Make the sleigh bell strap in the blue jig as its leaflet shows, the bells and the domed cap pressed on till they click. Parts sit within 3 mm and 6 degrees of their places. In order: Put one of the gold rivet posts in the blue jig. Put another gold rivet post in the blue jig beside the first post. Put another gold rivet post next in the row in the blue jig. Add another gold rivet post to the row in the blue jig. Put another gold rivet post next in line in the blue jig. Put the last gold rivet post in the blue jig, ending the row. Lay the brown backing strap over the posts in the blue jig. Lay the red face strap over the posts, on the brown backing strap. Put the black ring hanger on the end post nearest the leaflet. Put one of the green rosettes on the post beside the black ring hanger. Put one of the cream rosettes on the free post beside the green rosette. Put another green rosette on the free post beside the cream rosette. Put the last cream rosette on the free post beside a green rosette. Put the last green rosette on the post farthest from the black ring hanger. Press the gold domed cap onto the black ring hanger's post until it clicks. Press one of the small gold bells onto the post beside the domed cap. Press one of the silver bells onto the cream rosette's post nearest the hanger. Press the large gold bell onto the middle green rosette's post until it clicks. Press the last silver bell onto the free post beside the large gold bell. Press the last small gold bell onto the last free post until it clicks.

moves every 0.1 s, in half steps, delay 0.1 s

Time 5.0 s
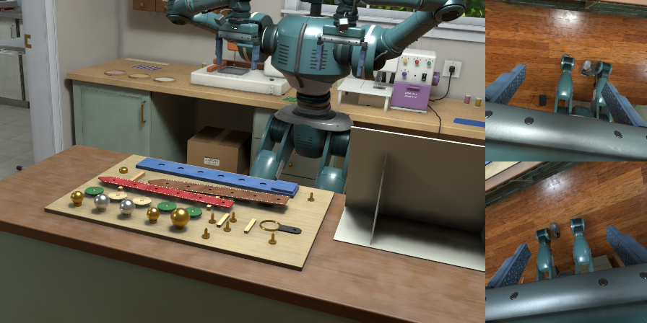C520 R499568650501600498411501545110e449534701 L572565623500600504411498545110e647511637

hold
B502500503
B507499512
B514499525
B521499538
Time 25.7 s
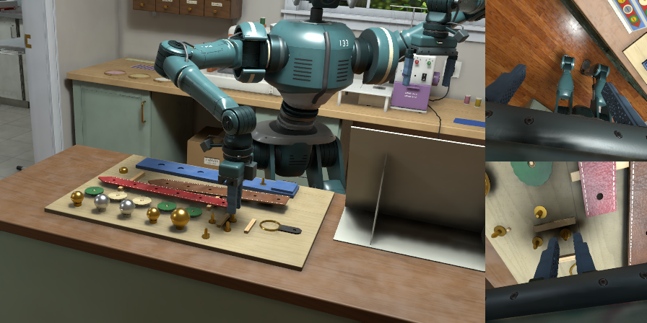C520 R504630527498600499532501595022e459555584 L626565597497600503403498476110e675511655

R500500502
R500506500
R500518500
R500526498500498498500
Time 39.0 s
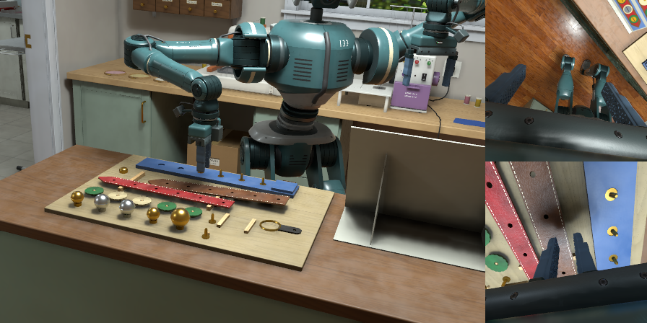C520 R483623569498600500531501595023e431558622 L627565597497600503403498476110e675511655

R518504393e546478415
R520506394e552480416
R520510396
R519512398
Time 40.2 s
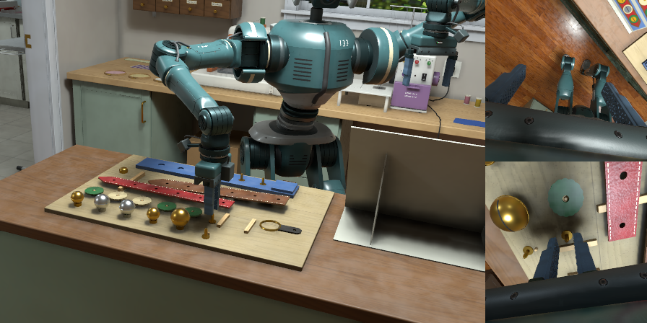C520 R491630524498600499531501595023e455556587 L626565597497600503403498476110e675511655

hold
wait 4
R498512501
R498524501
R498528501
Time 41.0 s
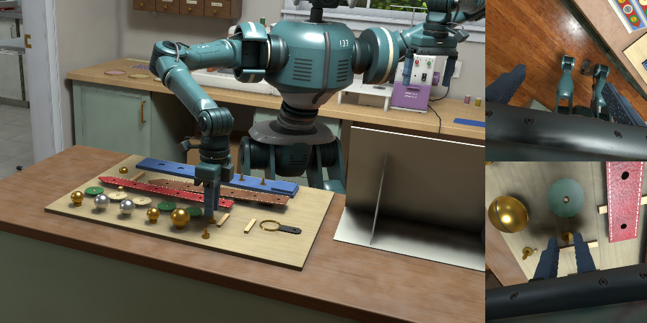C520 R491632524498600499531501595023e455556587 L627565597497600503403498476110e675511655

R500520500
hold
hold
R500500500
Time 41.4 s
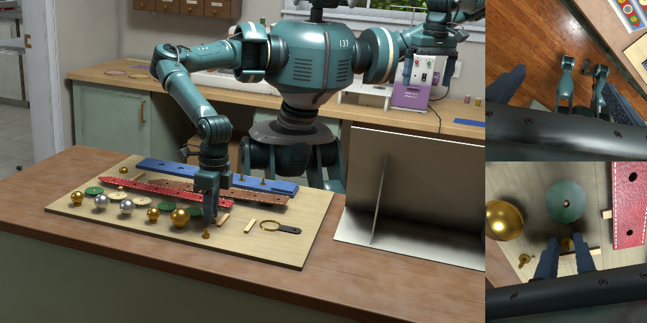C520 R491635524498600499531501595023e456558587 L627565597497600503403498476110e675511655

R500500500500500500478
hold
hold
hold
hold
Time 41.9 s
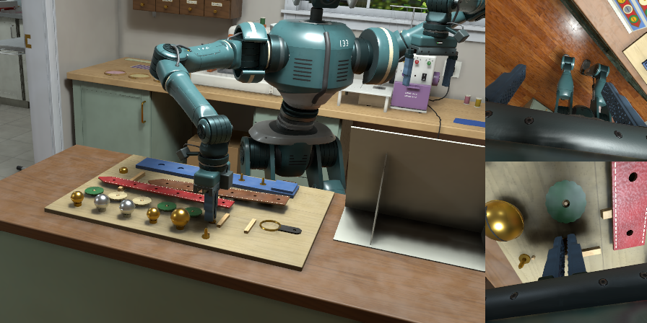C520 R491635524498600499531501595006e456558587 L627565597497600503403498476110e675511655

hold
R500496500
R500486500
R495476511
R486468532
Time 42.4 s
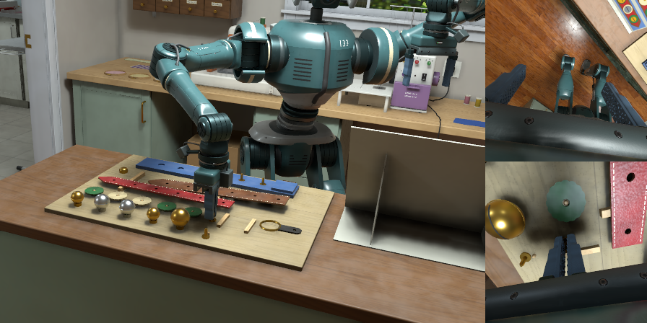C520 R491633524498600499531501595006e455557587 L627565597497600503403498476110e675511655

R476468556
R470472579e439486563
R467480593e436488575
R465486598
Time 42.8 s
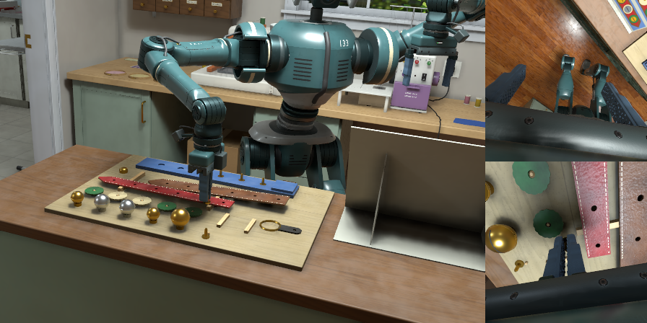C520 R486627537498600499531502595006e446555596 L626565597497600503403498476110e675511655

R462492602
R461494606
R461494606
R462496602
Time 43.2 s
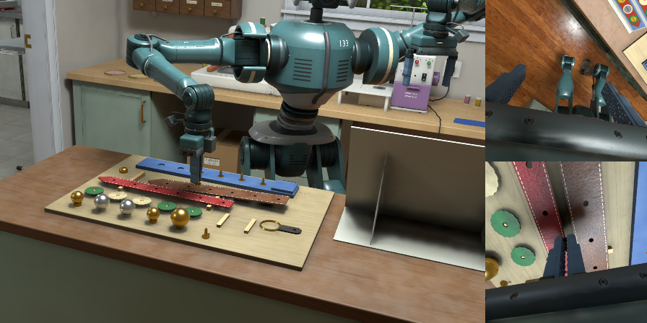C520 R478625559498600499531502595006e434556615 L626565597497600503403498476110e675511655

R464500602
R466502603
R464502602e489526619
R463504600
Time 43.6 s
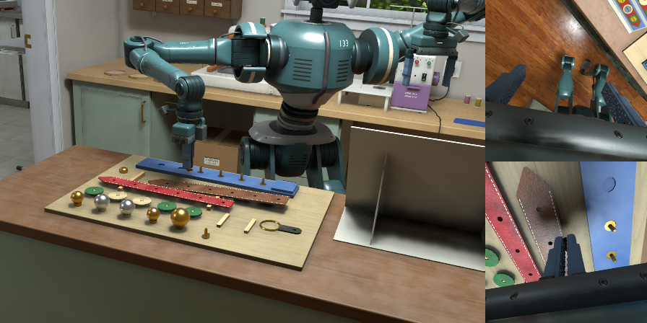C520 R471625580498600499531502595006e427561638 L626565597497600503403498476110e675511655

R468510589
R471514573
R482516549
R489518528e508506535
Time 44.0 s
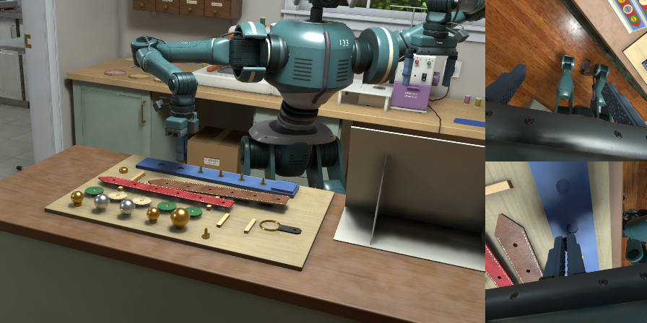C520 R464627597498600499531502595006e428564661 L627565597497600503403498476110e675511655

R495516513
hold
hold
hold
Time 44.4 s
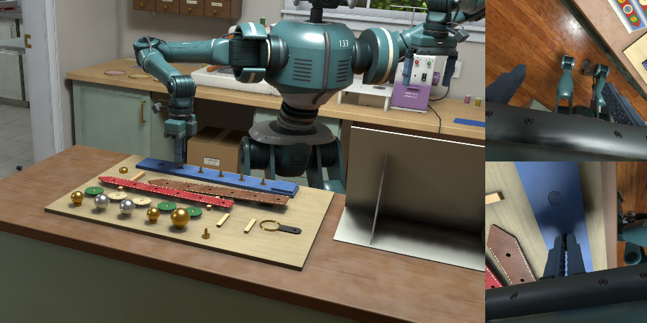C520 R463630600498600499531501595006e429565666 L627565597497600503403498476110e675511655

R500506498
R499512498
R499514498
R500514498
R500512498
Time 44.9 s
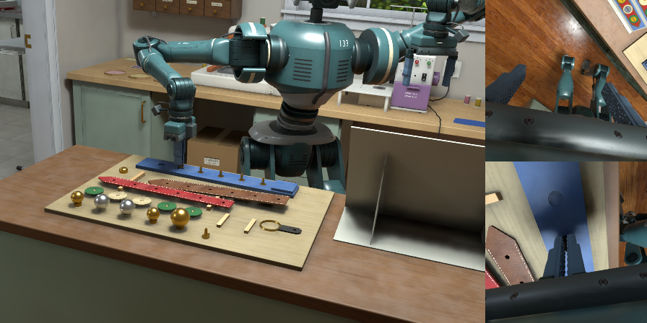C520 R463632599498600499531501595006e429564665 L626565597497600503403498476110e675511655

R500510500
R500506500
hold
R500502500
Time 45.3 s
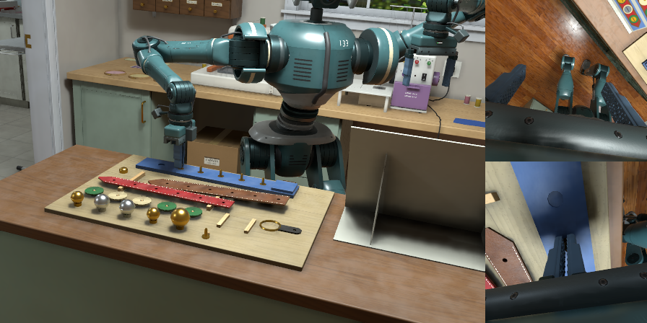C520 R463634599498600499531501595006e429564665 L627565597497600503403498476110e675511655

hold
R500502500500500500517
hold
hold
hold
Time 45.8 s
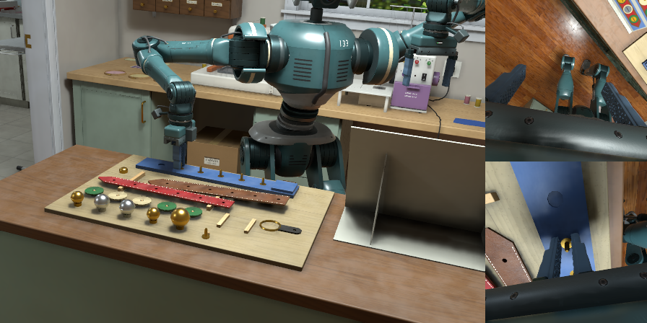C520 R463634599498600499531501595021e429564664 L626565597497600503403498476110e675511655

R500496500
R500480500
R501462494
R509454465e494506466
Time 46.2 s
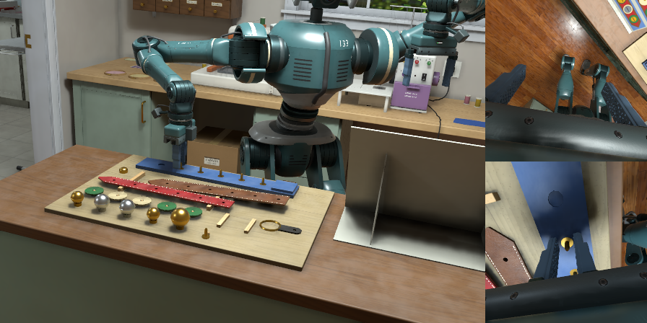C520 R463632599498600499531501595023e429564665 L626565597497600503403498476110e675511655

R519458431
R524468403
R526476395
R530482390
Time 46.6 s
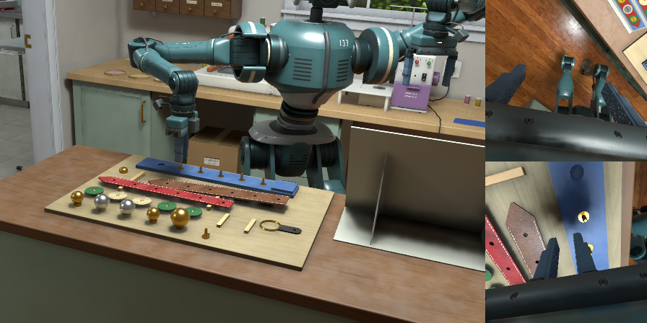C520 R466624587498600499531501595023e427563651 L626565597497600503403498476110e675511655

R532486388
R530490388
R530492390
R530492390
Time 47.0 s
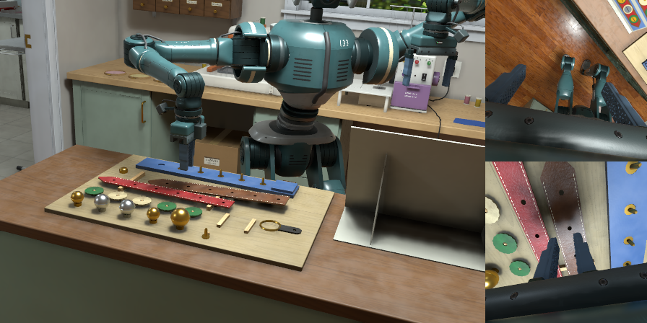C520 R473621564498600500531501595023e430558625 L627565597497600503403498476110e675511655

R530494388e551474402
R531496386498500500500
R529496386
R530502388
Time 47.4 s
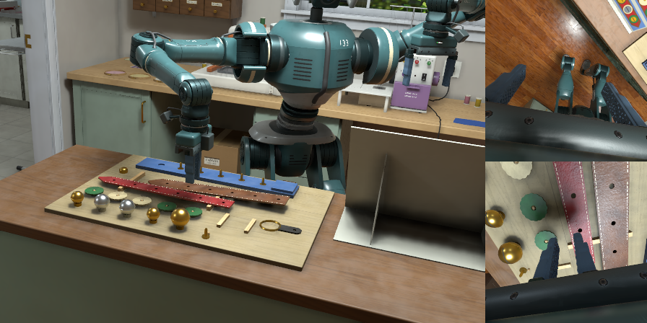C520 R479619540498600500532501595023e440553604 L627565597497600502403498476110e675511655

R530508388
R530514390
R528520398
R521532425
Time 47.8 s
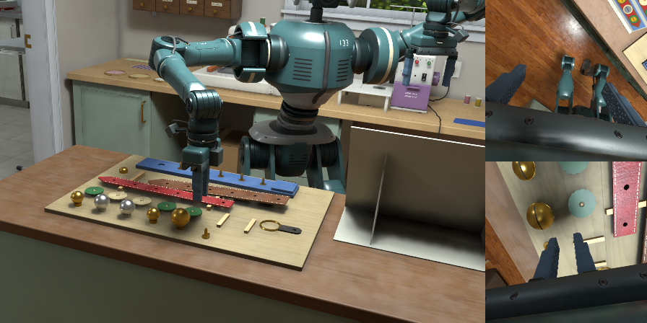C520 R485621517498600500532501595023e457554586 L627565597497600503403498476110e675511655

R511544455
R501542480
R500532494
R498516500
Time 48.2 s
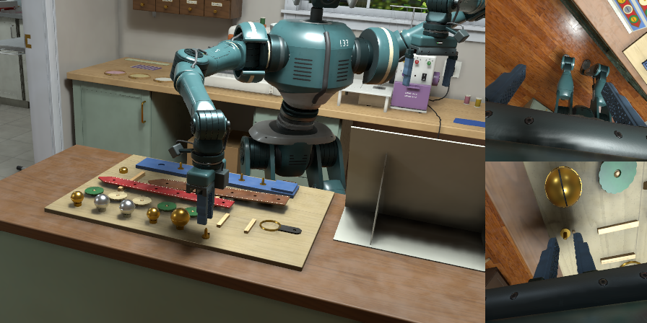C520 R489628506498600500532501595023e471559577 L627565597497600503403498476110e675511655

hold
hold
R500500500
R500502500
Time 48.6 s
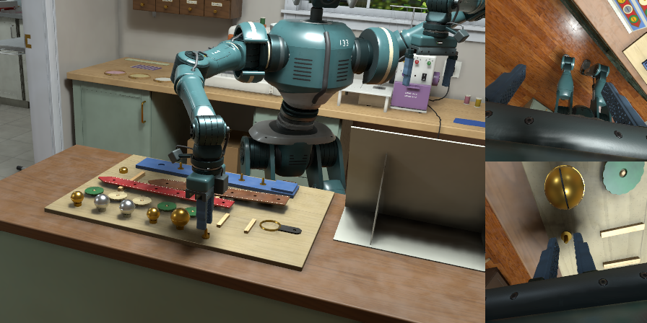C520 R488630506498600499532501595023e471560577 L626565597497600503403498476110e675511655

R500508500
R498514500
R500516500
R500514500
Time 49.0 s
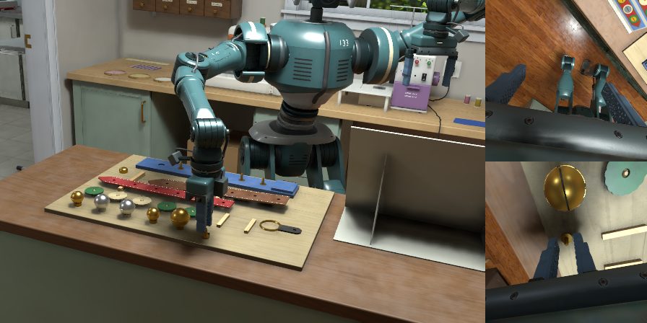C520 R488632506498600499532501595023e471561577 L627565597497600503403498476110e675511655

hold
hold
hold
R500500500500500500478
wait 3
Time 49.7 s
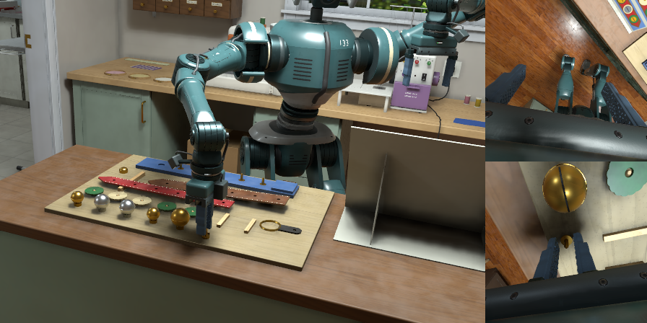C520 R488633506498600499531501595023e471562577 L627565597497600503403498476110e675511655

hold
hold
hold
hold
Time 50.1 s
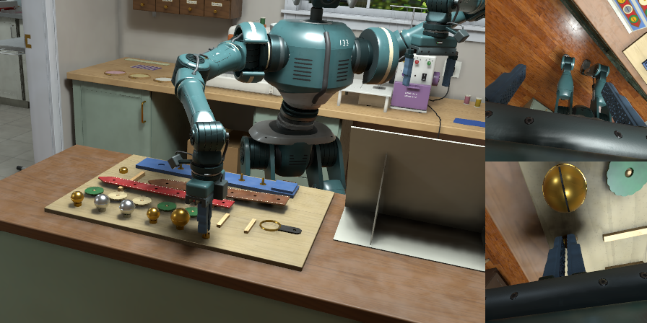C520 R488633506498600499532501595006e471562577 L627565597497600503403498476110e675511655

R500492500
R500476500
R500456500
R500440498
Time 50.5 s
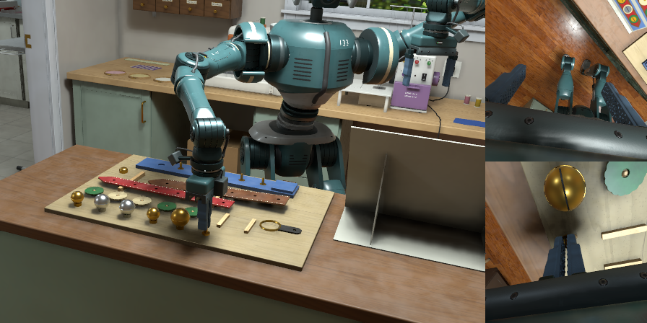C520 R488630506498600499532502595006e471561577 L626565597497600503403498476110e675511655

R494440515e476462513
R483452545
R469468575
R463480592
